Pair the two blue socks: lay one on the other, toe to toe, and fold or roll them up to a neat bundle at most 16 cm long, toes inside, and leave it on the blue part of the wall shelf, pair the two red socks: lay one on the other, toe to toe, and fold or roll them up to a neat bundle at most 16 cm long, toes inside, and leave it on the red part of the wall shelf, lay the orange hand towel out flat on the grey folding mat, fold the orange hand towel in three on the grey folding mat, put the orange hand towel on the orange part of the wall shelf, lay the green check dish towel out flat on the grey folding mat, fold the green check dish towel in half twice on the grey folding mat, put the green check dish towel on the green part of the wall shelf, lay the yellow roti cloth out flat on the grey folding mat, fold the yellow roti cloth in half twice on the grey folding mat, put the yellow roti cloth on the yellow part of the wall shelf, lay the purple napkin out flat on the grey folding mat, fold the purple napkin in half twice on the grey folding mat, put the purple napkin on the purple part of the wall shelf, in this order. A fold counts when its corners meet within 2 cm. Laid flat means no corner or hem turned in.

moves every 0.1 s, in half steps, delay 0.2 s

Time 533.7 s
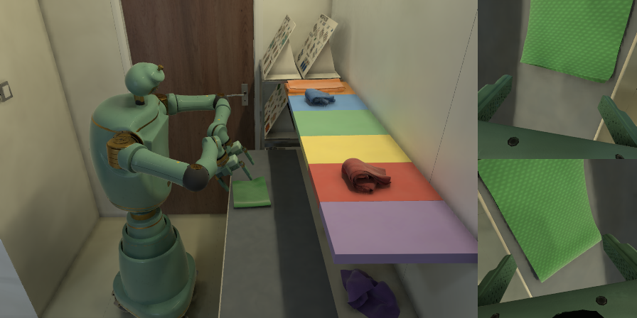C529 R491708573550586497586450495109e456654503 L494709608549587497413549504109e466652682

B484470511
B488476509
B492484506
B496492503
L500500503
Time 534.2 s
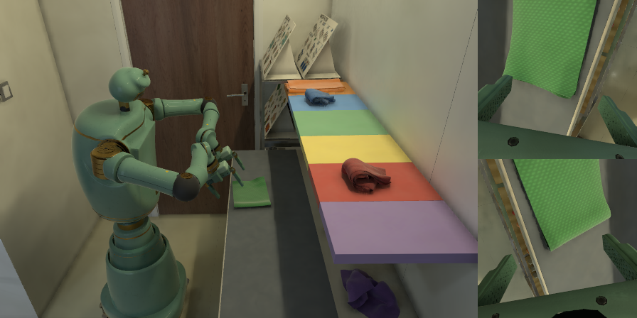C529 R483708563550586499586450498109e451654492 L485709598549587499413549501109e454652670

hold
hold
hold
R500508500500500497500 L498508501500500497500
R502520503501500494500 L498518504501500494500
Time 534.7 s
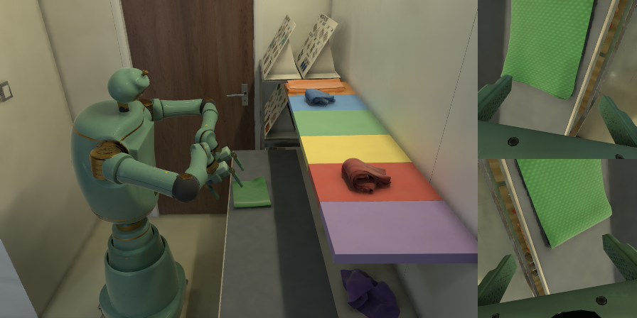C529 R483708562550586499586450498109e451654491 L485709598549587499413549501109e454652670

R503526505500500493500 L499522506500500493500
R501526504500500493500 L499522506499500491500
R500528503500500493500 L497524502499500491500
R501526502500500490500 L496526501500500490500
R502530503500500490500 L498528501500500490500
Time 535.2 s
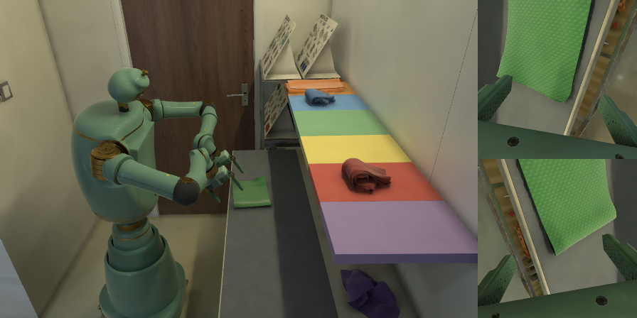C529 R484716564556583499583444498109e451660493 L485716599556583499417556500109e453657671

R501532504500500490500 L500528500500500490500
R500534503499500491500 L498530501500502490500
R498532501499500491500 L497530500500502493500
R500530500501500492500 L497528500500500493500
R500530500501500492500 L498530501500500493500
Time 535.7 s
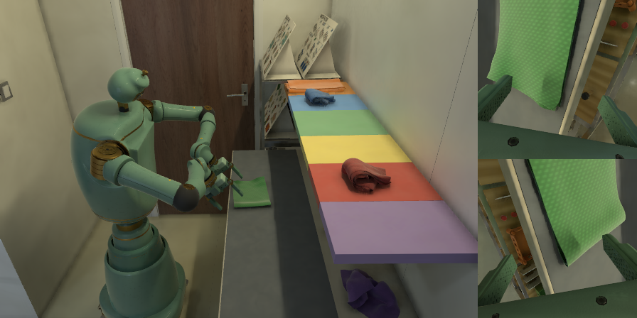C529 R485724564563578498578437499109e450667494 L485724599562578499422562501109e452664670

R500528500500500493500 L498530501500500493500
R498526501501500494500 L500528500500500493500
R498524501500500497500 L500524500
R500524500499500498500 L499522498
R500516500
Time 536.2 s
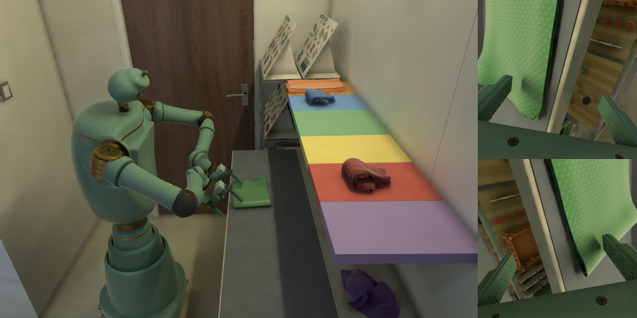C529 R485733564567574498574433498109e448673495 L485733599567575499426567501109e450670669

L500502500
hold
hold
R494500499 L496502501
R492500499 L493504500
R490502500 L490502500499500498500
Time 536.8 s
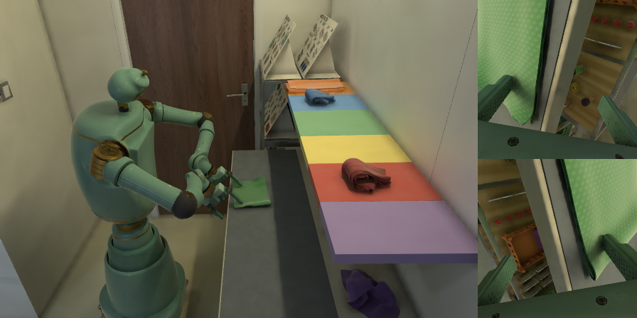C529 R485734564568574498574432498110e447674496 L485734599567575499425567501109e450672669

R488502501500500500500 L486502501
R486500501 L486500501
R483500500502500499500 L486500501502500499500
R483500500 L486498501500500497500
R483500500499500498500e500502503 L487498502e502500499
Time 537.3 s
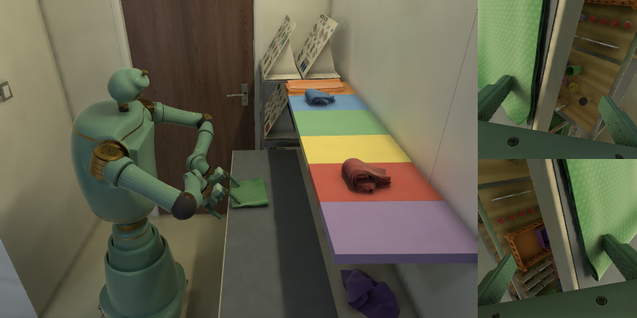C529 R482734564568573498573432498110e447676495 L482734599567574498426567501110e449673669

R484502499 L487500502
R486502501 L487500499
R486502501 L487500499502500499500
R484502502500500500500 L487500499
R484500502 L488500501499500498500
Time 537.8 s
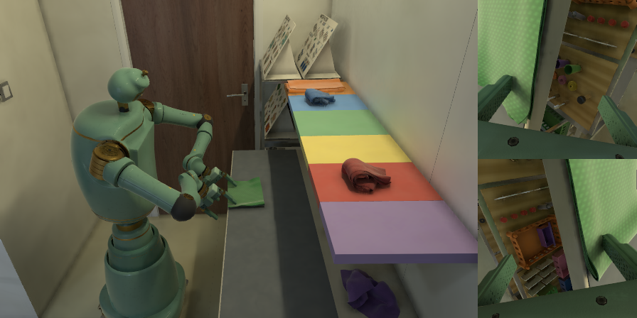C529 R477735564569572498572431498110e446677496 L478734600568573498427568501109e449674669

R487500502502500499500 L490502500
R488500501 L492500499
R489502498 L492498499502500499500
R492502499
L497500500
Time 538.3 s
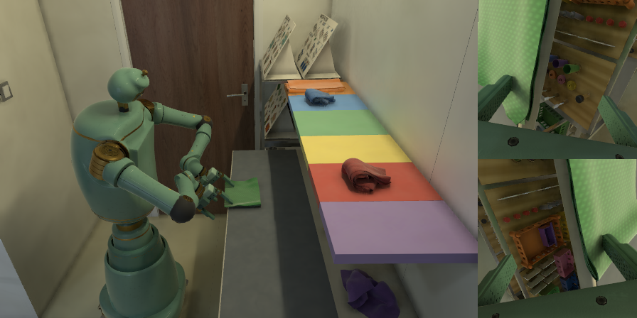C529 R474735565570572499572430498110e445679496 L475734600569572498428569501109e448676669

hold
hold
hold
R496502501499500496500 L496500501499500496500
R490502500499500491494 L491500501500500490494
R494496499498500484500 L496496501500500483500
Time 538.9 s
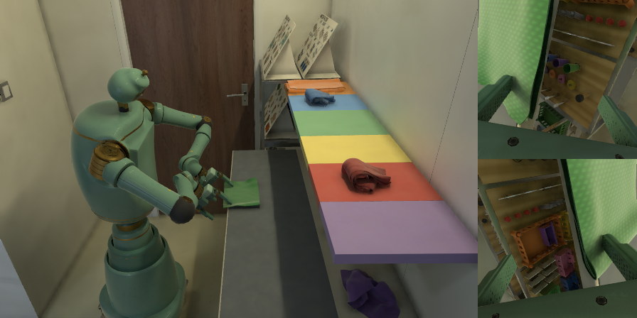C529 R473735564571570499570429498110e445680496 L475734600570571498429570501109e448676669

R502492499499500478494 L506490498498500477500
R510488497501500474493e496508505 L510486497499500474493
R513486498500500473494 L513484498500500473500
R516484498500500473500 L514484499500500473494e497512490
R517484500500500473494 L514486499499500471500
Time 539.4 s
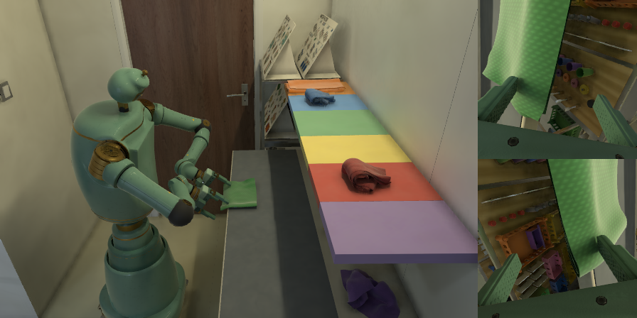C529 R474733564583556498556417499092e443683497 L476732599582557498443582501096e446681667

R517486500499500471500 L516486498499500471494
R514486502499500471494 L514486499500500473500
R510486503499500474500 L510486500500500476494
R507490503500500476494e497510512 L508488501500500476500e496512491
R504492499499500478500 L503492500499500478494
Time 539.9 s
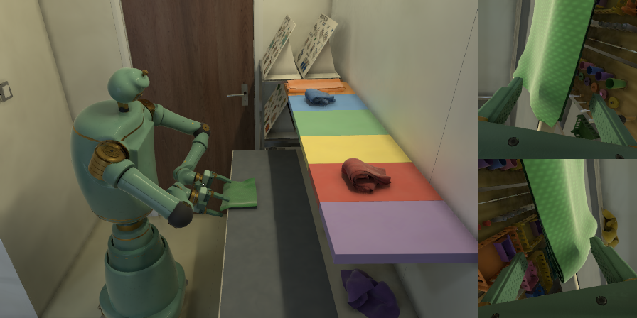C529 R479729564595530498530405499080e442687499 L480728599595531498469595500078e445685665

R500492500499500481494 L500494500499500481500
R498494501500500490500 L498496501499500488494
R500498500500500497494
L500500500502500499494
R499500498500500500494
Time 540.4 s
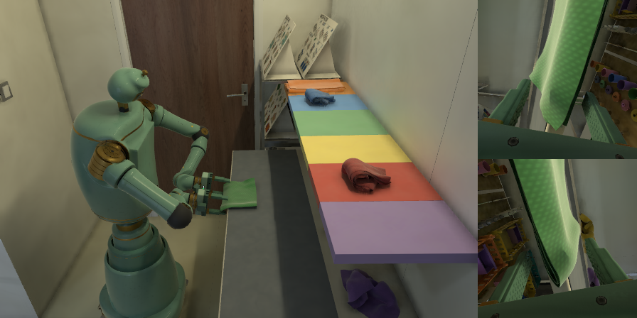C529 R479727564598517498517402499062e441689501 L481727599598518498482598499066e443688664

L499498498500500500494
R498498501500500500494
L498500501500500500495
hold
R502500499 L503500500
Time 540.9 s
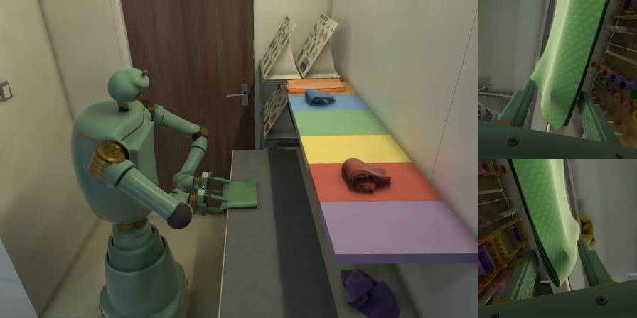C529 R479727564598517498517402499050e441690501 L481727599598517498483598500049e443688664

R504500499500500500496 L506498501500500500496
R506498498 L506498501
R506498498 L504498499
hold
hold
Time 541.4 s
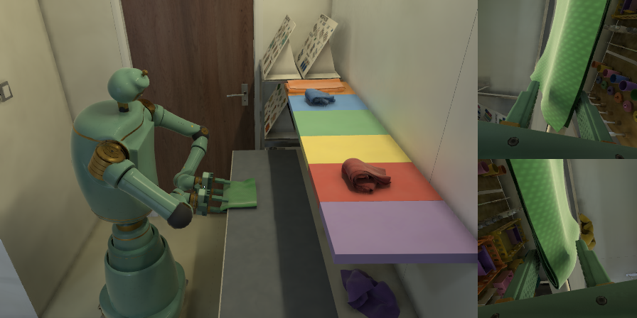C529 R480727564598517498517402499046e441689501 L482727599598517498483598500046e444687664

R500498500500500500494 L500498500500500500495
hold
R498498501 L500496500
R498498501500500500495 L500496500499500498495
hold
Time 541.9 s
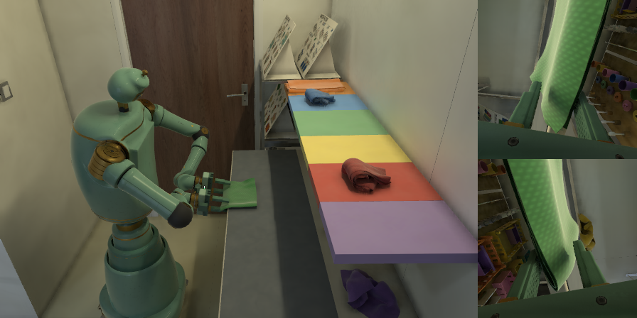C529 R481727564598517498517402499040e441689501 L482726599598518498482598500041e444687664

L502496499
R499498498500500500495 L502496499500500500494
L502496499
R500496500 L503494498
R498498501
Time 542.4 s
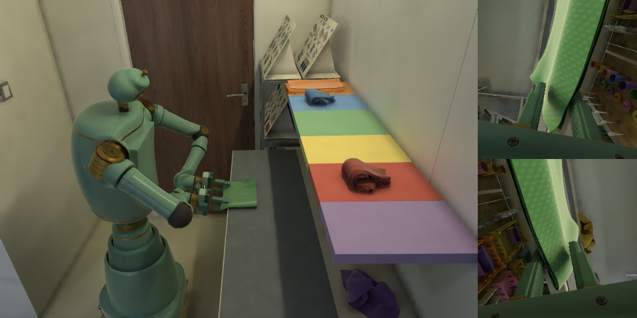C529 R480727564598518498517402499030e441689501 L481726599598518498482598500031e444687664

R498498501502500499495 L503494498500500497494
hold
R499498498
hold
R500498500500500500493 L503494498499500498493
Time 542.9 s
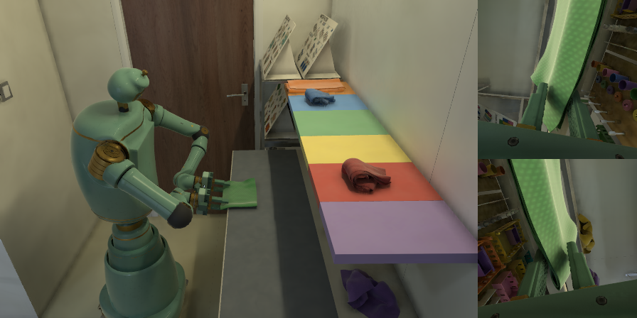C529 R480726564599517498517401499025e441689500 L481726599598518498482598501026e444687664

L502492499
R500498500500500500494 L503492500499500498494
L503494500
R499496498499500498496 L503494500499500496495
L503494500
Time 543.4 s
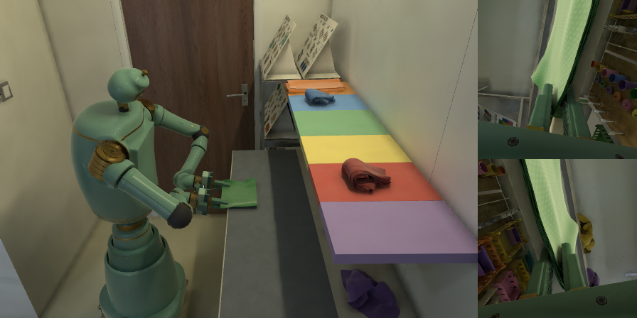C529 R480726564598517498517402499013e441689500 L481725599598519498481598500014e444687664

R498498501500500500497 L503494500499500498497e505494497
R498498501 L503496500500500500500
R496498501 L500498500500500500497
hold
R500500500500500500497
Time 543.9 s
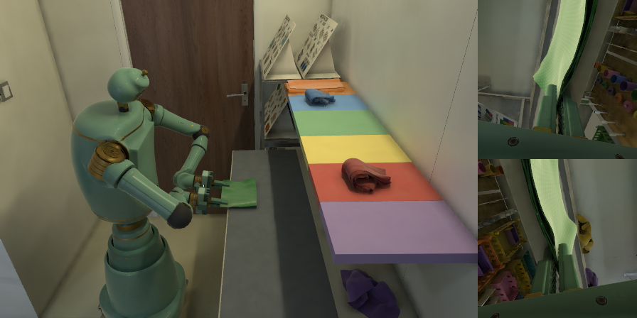C529 R480725564599517498517401499005e441689500 L481724599598518498482598500004e444686664

R500500500500500500504 L500500500502500499504
hold
hold
hold
hold
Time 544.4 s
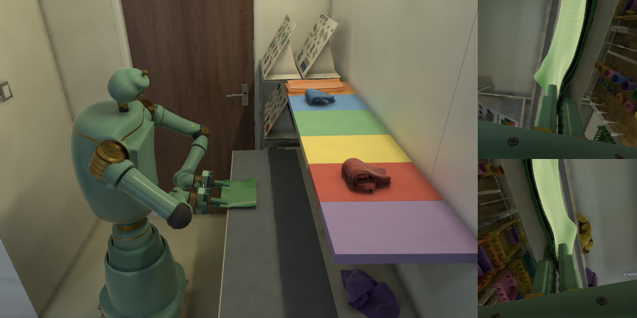C529 R480725564599517498517401499005e441689500 L481724599598517498483599500004e444686664

hold
R503480500500500503500e509484496 L504482499500500503500
R508460501500500507500 L508464497500500507500
R512454499500500510500 L510454497499500508500
R515456497499500508500 L513454501500500510500
R520454500500500507500 L520454500500498510500e516464508
R524454502500500510500 L524454500500498510500
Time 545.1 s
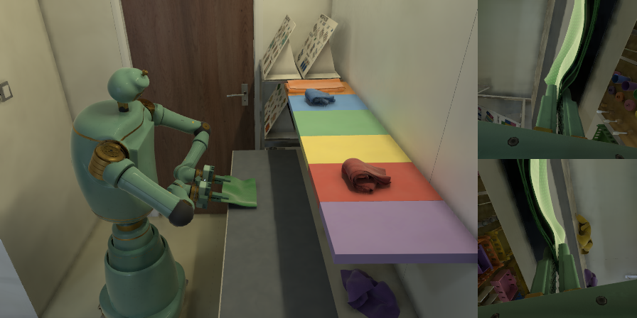C529 R482716564597523498523403499005e444683498 L484716599597524498476597500004e446681667

R527452500499500513500e520456493 L529454499500500510500
R529450499501500512500 L530454498501500512500
R529452499501500512500 L529454499501500512500
R529452496501500512500e513452491 L527450500499500513500e514448509
R529448496500500510500 L527446500500500510500
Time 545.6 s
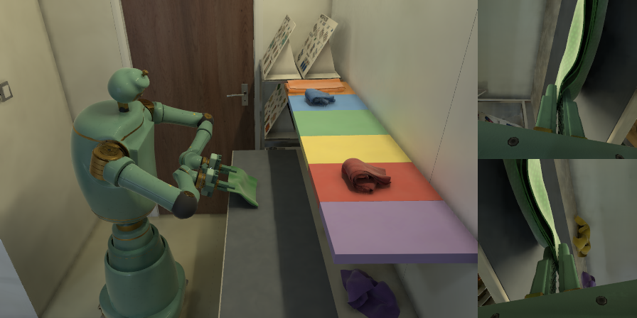C529 R490703564594534498534406499005e448672495 L492703599594534499466594500004e451669669

R529442496500500507500 L532442499500500507500
R529442499501500504500 L532444499
R530442503500500503500e510456500 L532442497500500503500e507452503
R531442505500500503500 L532438497500500503500
R532440504501500504500 L532434499501500504500
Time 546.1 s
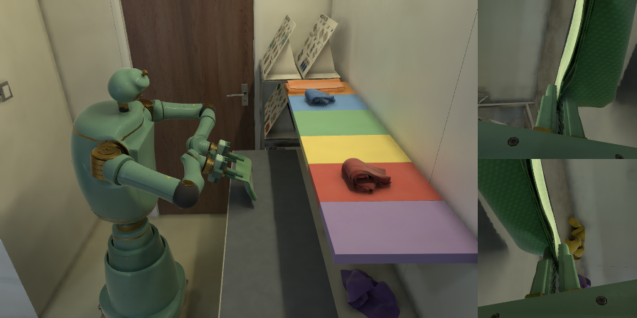C529 R498688564592539498539408499005e451659493 L500688598592540498460592500004e453656670

R530440501501500504500 L530436501499500506500
R526438499501500504500 L527436503
R523434498e503454500 L524434502500500503500e498454504
R522430499 L521432502
R520430500 L519430499
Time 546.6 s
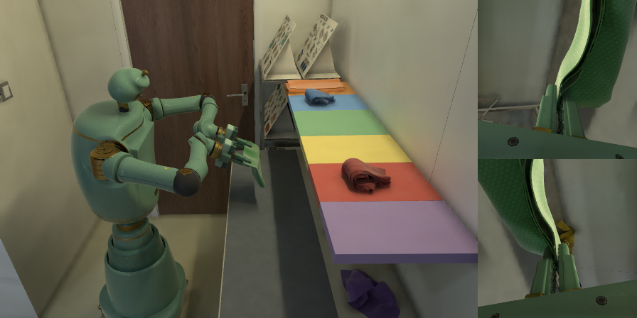C529 R507669564590543498543410499005e452647493 L509668599590543498457590500004e454644671

R523430501 L520428498
R520430500 L516430498500500497500
R514430499500500497500 L513430501
R512430499 L513430501
R513428498 L514430499500500497500
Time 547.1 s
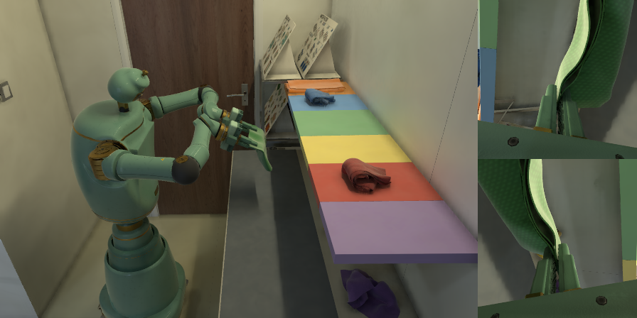C529 R512652564591542498542409499005e452637494 L514651598590543499457590500004e453634670

R515428497500500497500 L516432501
R515430497 L514432502
R515432497499500498500 L515432504499500498500e494468495
R516432498 L518432504
R516436498500500497500 L517432503500500497500
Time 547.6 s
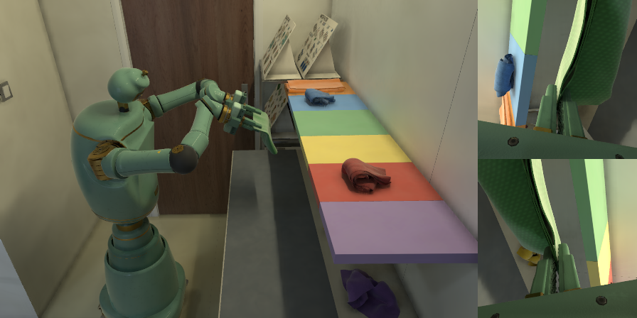C529 R517631564591541498541409499005e452628496 L519630599591541498459591500004e452625668

R518436497501500494500 L517432500501500494500
R518438497 L518436502
R518440497499502496500 L517436503499500496500
R515442497499502496500 L516440501499500496500
R515446497499500496500 L516444501501500494500
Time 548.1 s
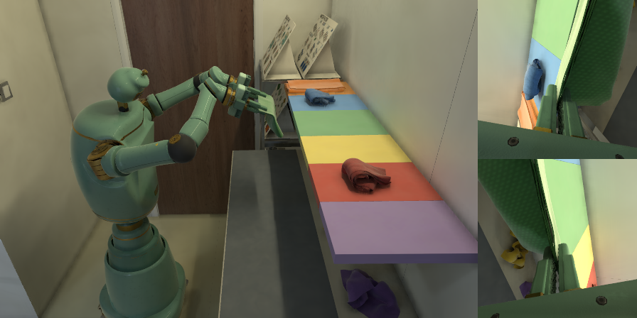C529 R523614563592538498538408499005e451621501 L524612599592539498461592500004e451618664

R516444496499500496500 L517448500
R518446497 L518450502499498496500
R518448497499502496500 L516452501499498496500
R516450498501500494500 L514452502
R514452499 L514452502500500497500
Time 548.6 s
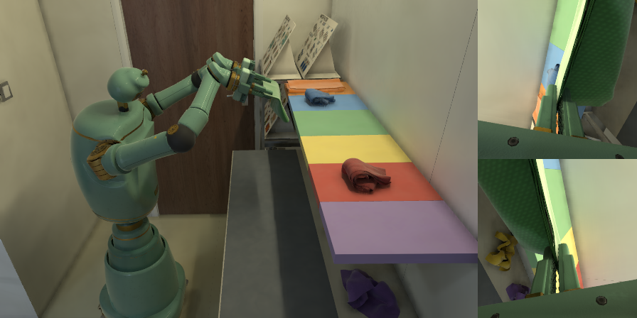C529 R527601563593536498536407499005e450615506 L529600598593536498464593500004e451613658

R512458499500500497500 L513458501501500494500
R506474498 L507474503
hold
R499498498499502498500
R499500498
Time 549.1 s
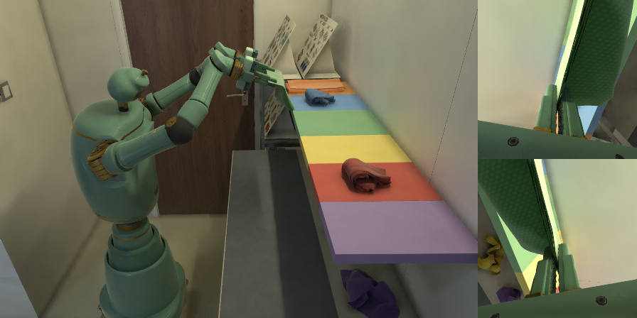C529 R530592563594534499534406499005e449612510 L531591599594534498466594500004e450610654

hold
hold
hold
hold
hold
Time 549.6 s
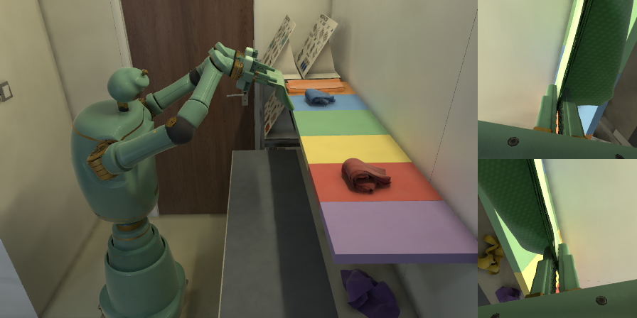C529 R530592563594534498534406499005e449611510 L531591599594534498466594500004e450610654

hold
B502499500
B505498500
B508497500
B510496500
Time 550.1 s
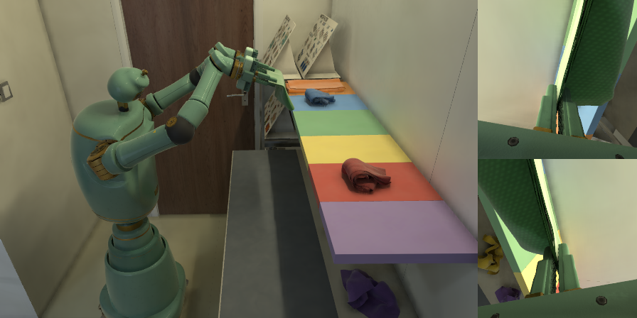C529 R531592563594534498534406499005e450611510 L532591598594534498466594500004e451610654

B513495500
B515495500
B516494500
B518493500
B520493501
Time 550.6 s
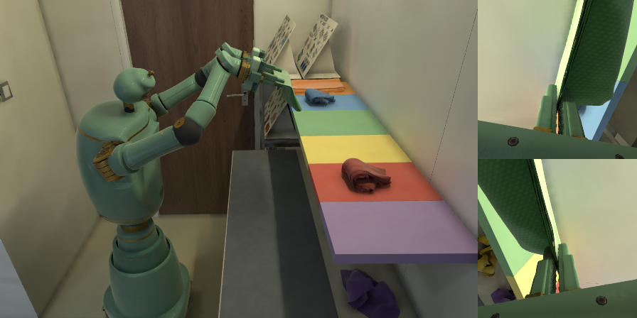C529 R538592560594534498534406499005e457611507 L540591595594534498466594500004e458610651

B521493501
B522492500
B522492500
B522492500
B522492500
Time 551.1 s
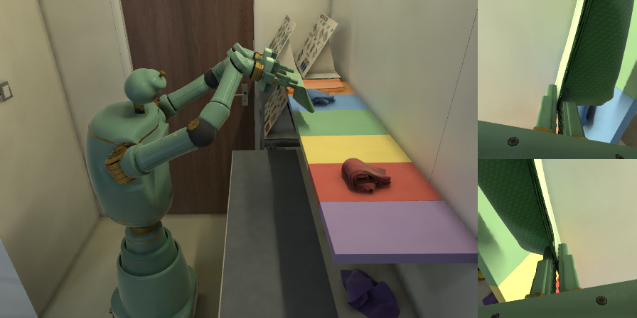C529 R550592556594534498534406499005e469611503 L551591591594534498466594500004e470610647

B522492500
B521492500
B519493500
B518494500
B516494500
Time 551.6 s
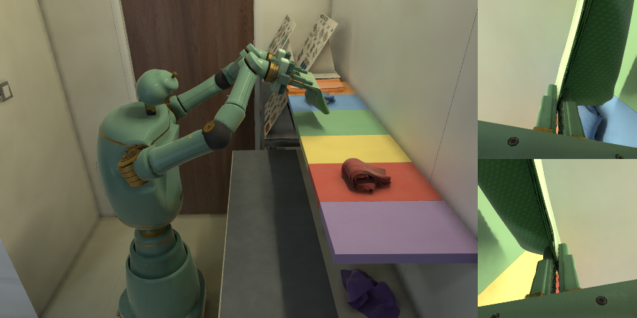C529 R563592551594534498534406499005e481611498 L564591586594534498466594500004e481610643

B514495500
B513495500
B510496500
B507498500
B504499500
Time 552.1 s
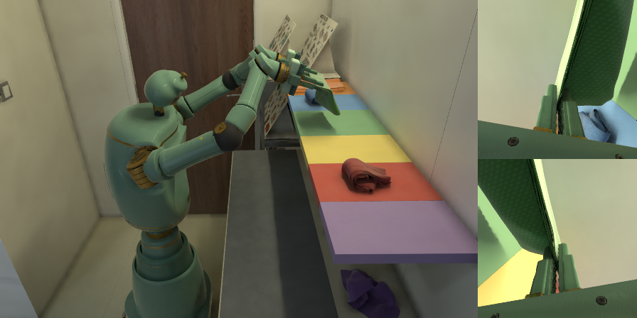C529 R569592548594534498534406499005e488612495 L571592584594534498466594500004e489610640

hold
hold
hold
hold
R498498501
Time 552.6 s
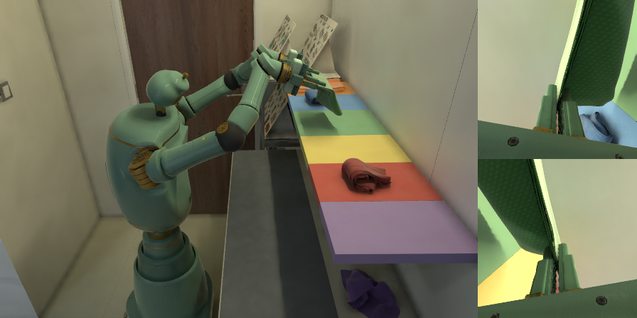C529 R570592548594534498534406499005e489611495 L571591584594534498466594500004e490610639

hold
L497498500
R499500498 L499498498
R509502499 L507502500
R520504500 L518506502
R526506501 L524508502500500503500
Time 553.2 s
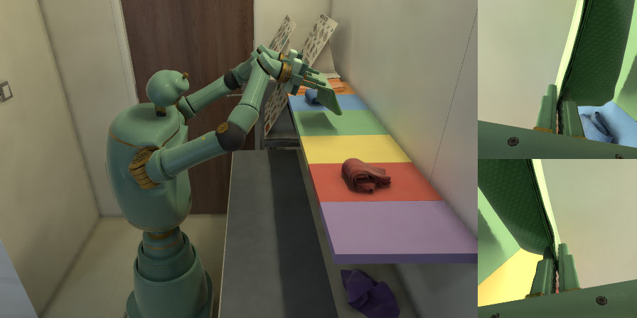C529 R570592548594534498534406499005e489612496 L572591584594534498466594500004e490610639

R527506503501500502500 L524506502
R524506502500500503500 L522506504
R523506501 L521510502501500502500
R521510502500500500500 L520514500
R519516499501500502500 L519516499500500503500
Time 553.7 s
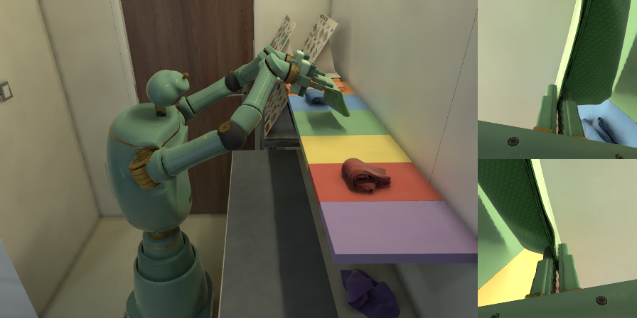C529 R578594549593536498536407499005e490613500 L579594584593536498464593500004e491612636

R517518500500500503500 L516518498
R517518500500500503500 L513518498500500503500
R514524499501500504500 L513524501501500504500
R514528499501500504500 L514530499501500504500
R513530498499500506500 L512532499499500506500
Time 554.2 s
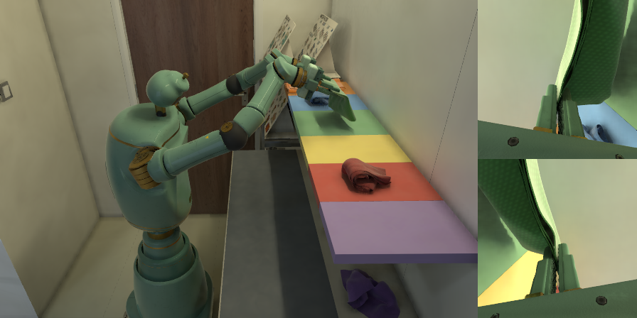C529 R584600549592538498538408499005e492615503 L584600584592539498461592500004e493614633

R509532499499500506500 L507532500499500506500
R498532501501500504500 L501532502501500504500
R490532500501500504500 L494530502501500504500
R484530499499500506500 L484528502499500506500
R480526502501500504500 L478530504499500506500
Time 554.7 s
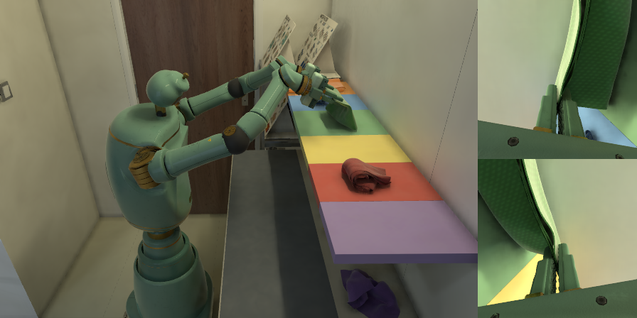C529 R585608549591542498542409499005e493619501 L586608584591543498457591500004e494618634

R477526502 L476528505
R477524502 L477526502501500502500
R477522499 L477524499
R476522500499500498500e498506477 L476520500500500497500e498504524
R474522501499500496500 L473520500
